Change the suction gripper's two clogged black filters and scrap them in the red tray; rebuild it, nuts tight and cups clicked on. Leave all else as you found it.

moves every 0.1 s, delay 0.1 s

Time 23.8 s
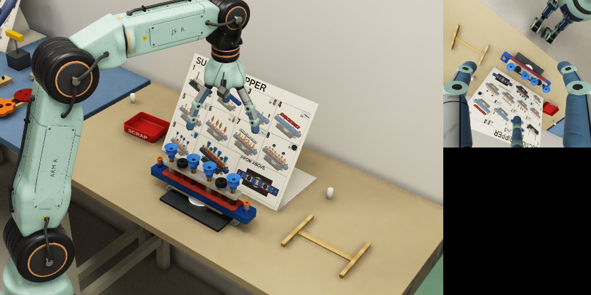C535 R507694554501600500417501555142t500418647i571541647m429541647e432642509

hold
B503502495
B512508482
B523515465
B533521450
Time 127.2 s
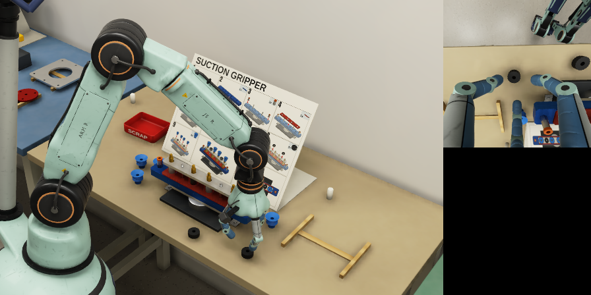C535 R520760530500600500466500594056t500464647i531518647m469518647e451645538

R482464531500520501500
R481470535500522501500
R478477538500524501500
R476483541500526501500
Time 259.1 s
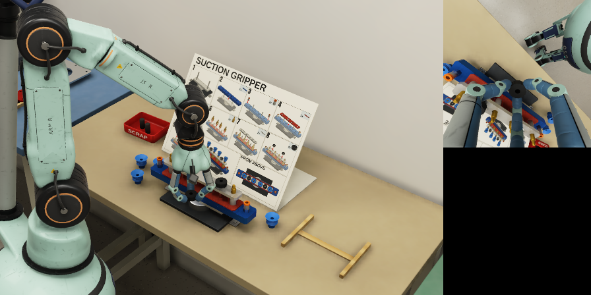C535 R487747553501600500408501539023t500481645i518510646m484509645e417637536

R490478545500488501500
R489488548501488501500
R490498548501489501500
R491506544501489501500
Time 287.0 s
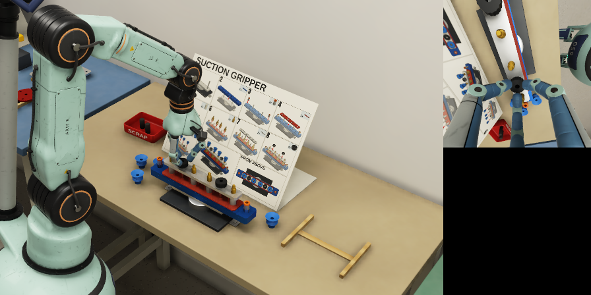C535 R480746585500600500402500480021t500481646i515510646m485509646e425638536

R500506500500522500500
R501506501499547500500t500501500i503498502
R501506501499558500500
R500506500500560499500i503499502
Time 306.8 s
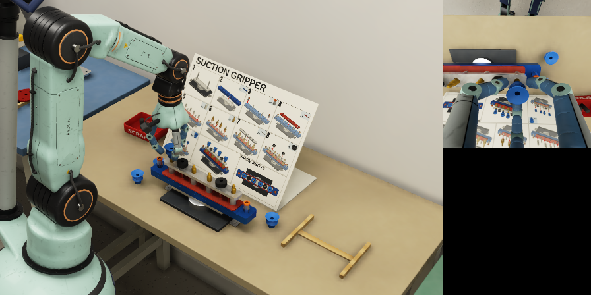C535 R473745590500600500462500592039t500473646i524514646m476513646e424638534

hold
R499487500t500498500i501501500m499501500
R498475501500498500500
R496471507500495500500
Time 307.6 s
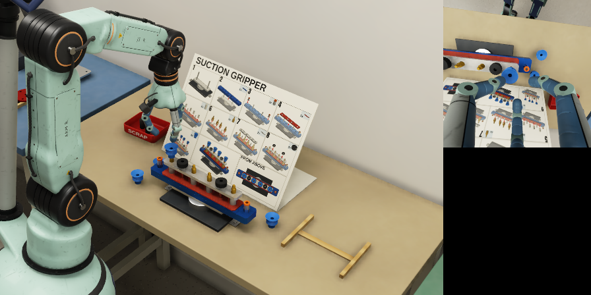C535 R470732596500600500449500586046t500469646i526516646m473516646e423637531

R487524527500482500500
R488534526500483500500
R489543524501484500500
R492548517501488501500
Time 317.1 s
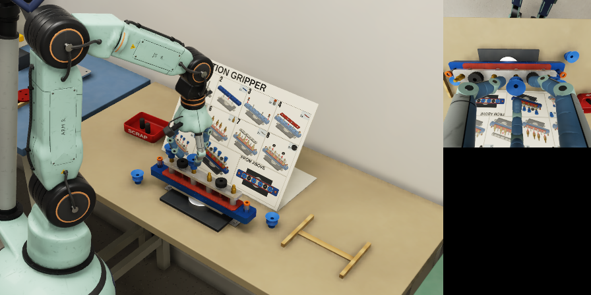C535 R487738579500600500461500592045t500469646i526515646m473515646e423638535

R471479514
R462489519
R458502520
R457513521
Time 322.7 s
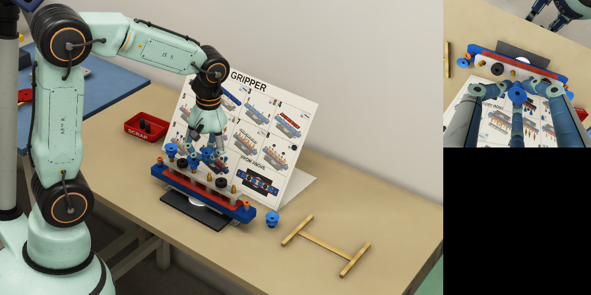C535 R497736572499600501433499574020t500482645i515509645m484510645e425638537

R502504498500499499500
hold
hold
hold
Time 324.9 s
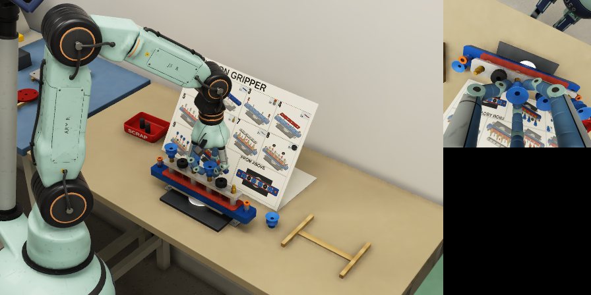C535 R499744570500600501432500573022t500481645i517510646m484510645e430639540

R501509500m518488489
hold
hold
R501505501
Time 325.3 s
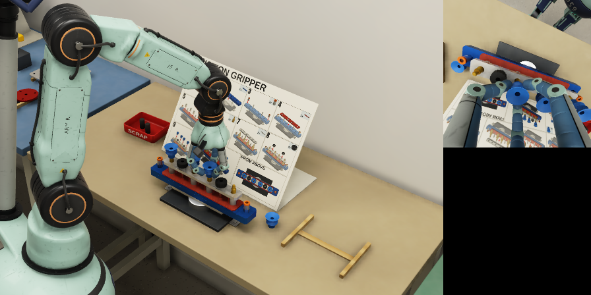C535 R498745570500600501432500573022t500482645i517510645m484510645e430639540

R501502501
R501500500
R501498500
hold
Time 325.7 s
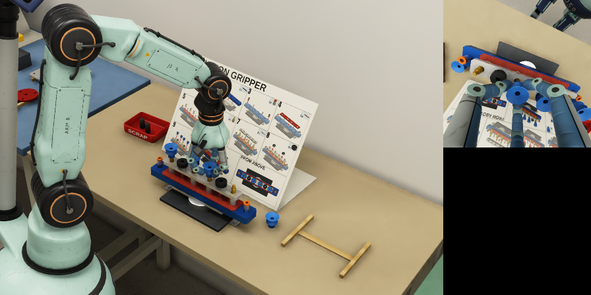C535 R498745570500600500432500573022t500481645i517510646m484510645e430639540

hold
R500500500
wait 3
Rt500513494i483490490m516490491
Rt500505498i493496497m507496497
Rt500499500i501500500m499500500
Rt500497500i502501500m498501500
Rt500496500i504502500m496502500
Rt500492500i507504500m493504500
Rt500492501i507504500m493504501
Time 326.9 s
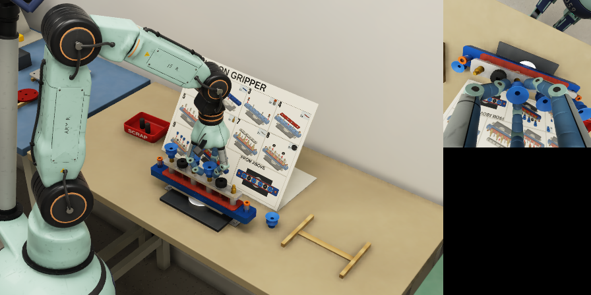C535 R498744570500600500432500573028t500478646i519511646m481512645e430639540

Rm495502501
hold
hold
R501488500t500498500i501500500m498501500
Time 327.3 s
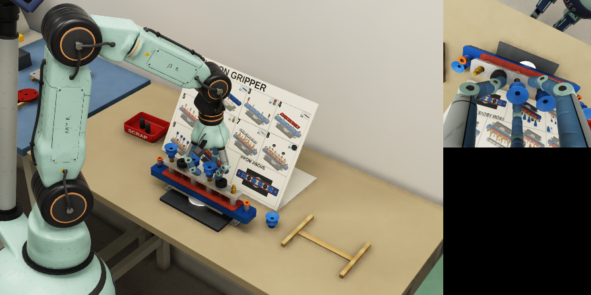C535 R498745570500600500432500573043t500471646i526515646m475515646e430639540

R502477500500501500500
R505473498499503500500t500499500
R511474496499507500500
R521483493500513500500
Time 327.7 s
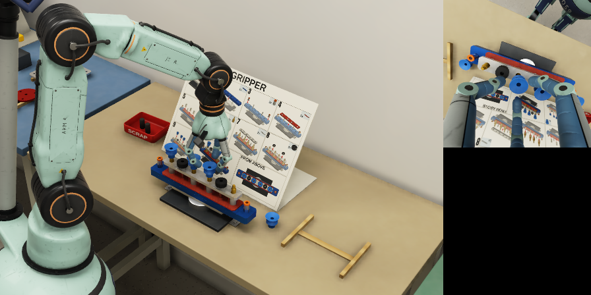C535 R500735570500600500435500576046t500469646i526515646m473515646e427638538

R529495489500518500500
R537508486500522500500
R542518485500526500500
R541526486500526500500
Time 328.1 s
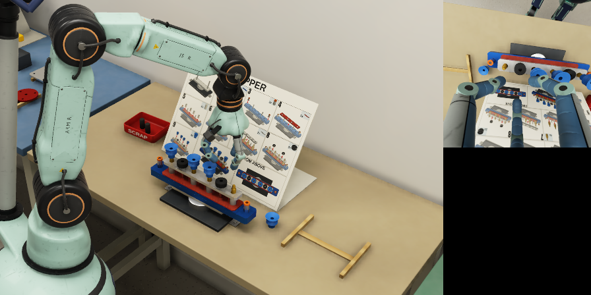C535 R511733565500600500455500589046t500469646i527515646m473516646e434640541

R539530486499525500500
R536534486499523499500
R533536488500521499500
R529539490500518499500
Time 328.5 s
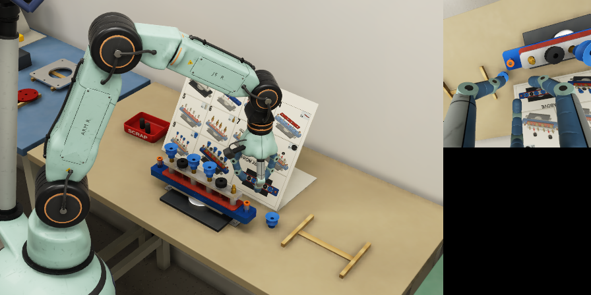C535 R528746559499600500490500600046t500469646i527515646m473516646e452646544

R523539492500514499500
R513534495500508499500
R505524498500503499500
R500512500
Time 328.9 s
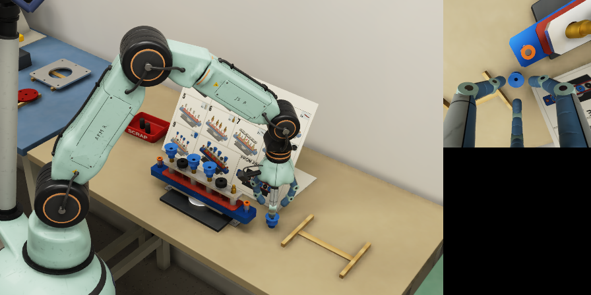C535 R538763555499600500512500599046t500469646i527515646m473516646e467654546

R499504501
hold
R500500500
hold
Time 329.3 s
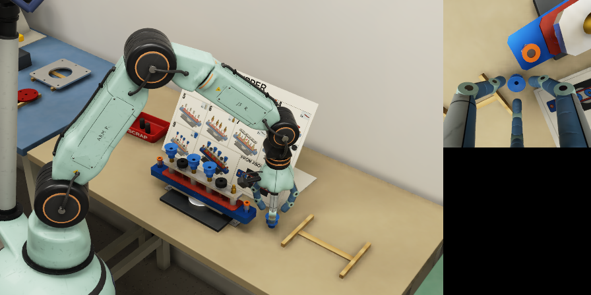C535 R538765555500600500512500599046t500469646i527515646m473516646e467654546

R501502500
R501505500
R501510500
R500514500
R500514500
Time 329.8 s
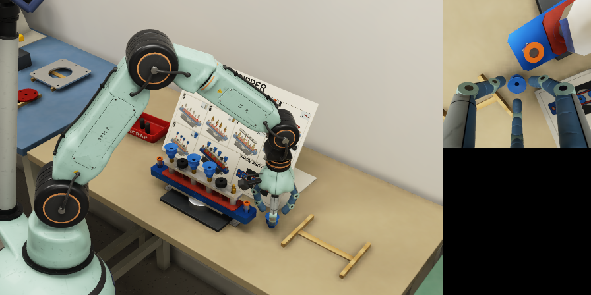C535 R539767555500600500512500599046t500469646i527515646m473516646e468655546

R500513500
R500508500
hold
hold
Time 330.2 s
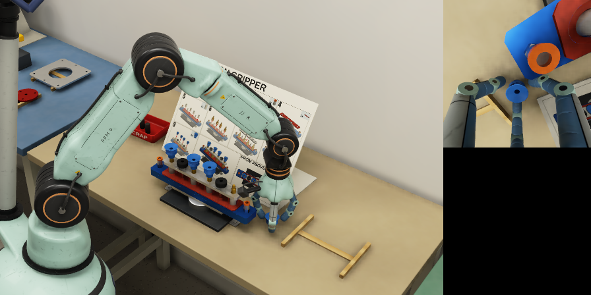C535 R539772555500600500512500599046t500469646i527515646m473516646e471657546

Rt500506500i496498500m504498500
Rt500512500i491495500m510495500
Ri491495500m509495500
Rt500502499i497498499m503498499
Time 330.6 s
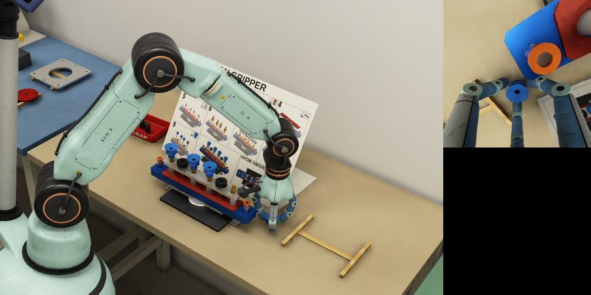C535 R539772555500600500512500599033t500477647i522512646m478513646e471657546

Rt500506498i492495497m508495497
Rt500502499i498499499m502499499
Rt500507498i492496497m508496497
Rt500511496i487493494m513493494
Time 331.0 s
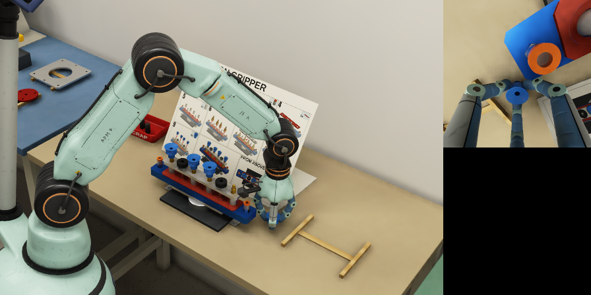C535 R539772555500600500512500599025t500480646i518510645m482511645e471657546

Rt500513495i485491493m515491493
hold
Rt500511495
Rm514492493
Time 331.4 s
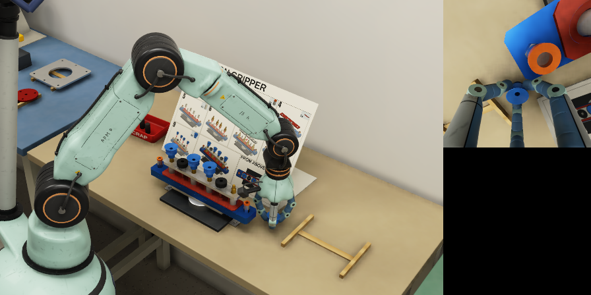C535 R539772555500600500512500599021t500482646i516510645m483509645e471657546

hold
R500498500
R499488500
R498476500500499500500
R495463501500497500500
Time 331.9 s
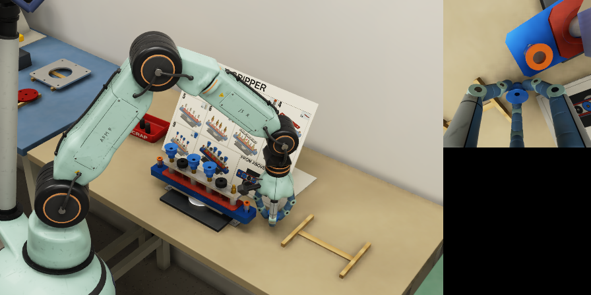C535 R538767555500600500512500599020t500482646i516509645m484509645e468654546

R491455501500494500500
R484453502500490500500
R477455503500487500500
R473464503500485501500m513494493
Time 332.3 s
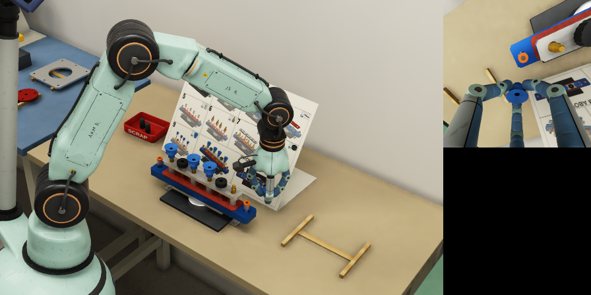C535 R533750556501600500501500600020t500482646i516509645m484509645e458649545

R471472504500483501500
R470481504500482501500
R470487504500482501500
R475494503500485501500
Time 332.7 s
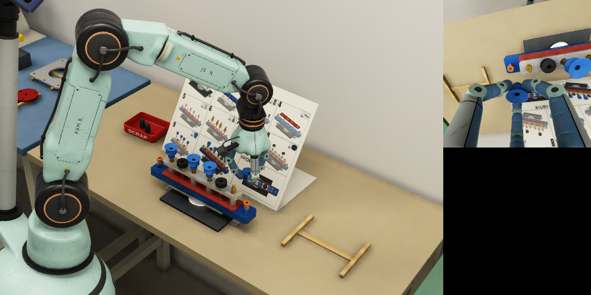C535 R520739558501600500475500597020t500482645i516509645m484509645e444642543

R481499502500488500500
R490501501
R496500501500498501500
hold
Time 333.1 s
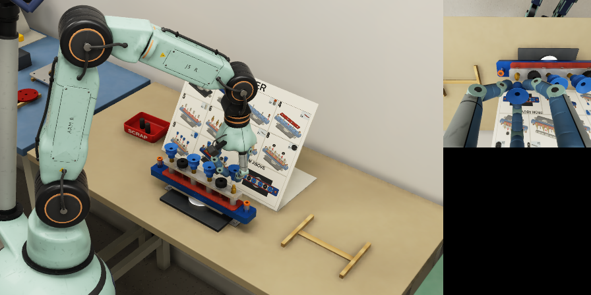C535 R513738559501600500462500592021t500482646i516510646m484510645e436640541

hold
hold
R500502499
R500504498
R500505498
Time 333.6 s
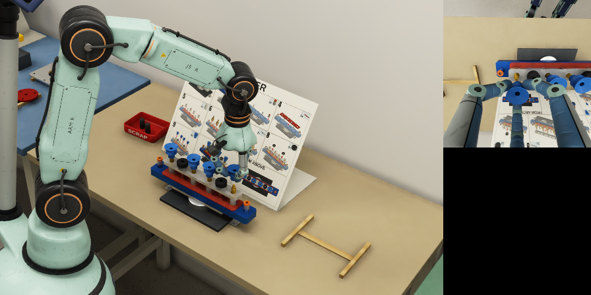C535 R513738559500600500461500592022t500482646i517510646m483510645e436640541

R500505499
R500506500
R500506500
R500506500
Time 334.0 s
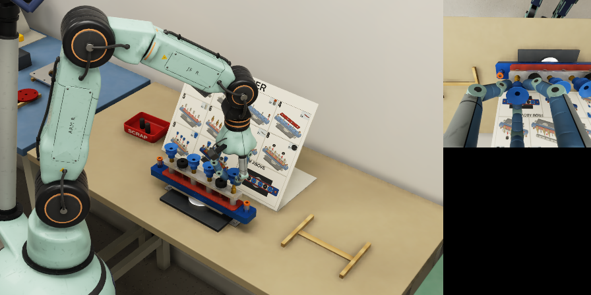C535 R513741558500600500461500592022t500482646i517510646m483510645e437640541

R500506500
R500506500
R500505500
R500504500
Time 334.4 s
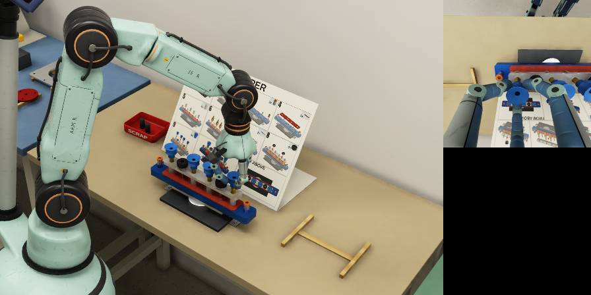C535 R513744558500600500461500592022t500482646i517510646m483510645e439641542

hold
hold
R500503501
R500505501t500514493i482489489m518491491
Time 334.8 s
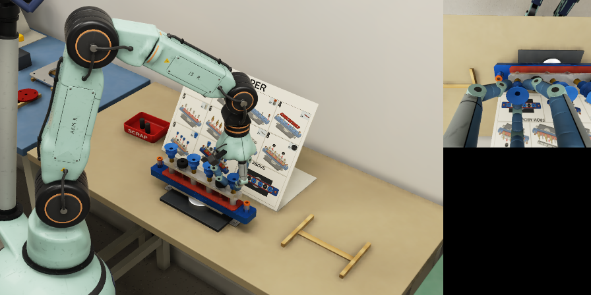C535 R513744558500600500461500592022t500482646i517510646m483510645e439641542

R500507500t500515492i481488488m519491490
R500509500
Rt500515493
Ri481489489m518489490
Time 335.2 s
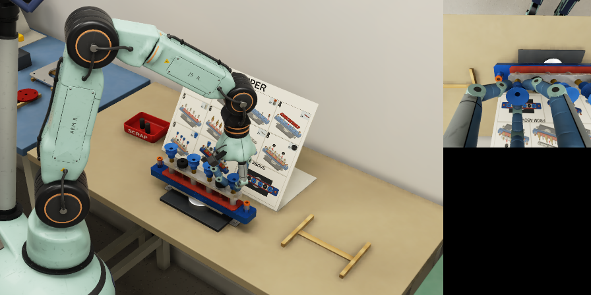C535 R513745558500600500461500592022t500482645i517510645m484510645e439641542

R500504500
R500502500
R500500500
R500498500
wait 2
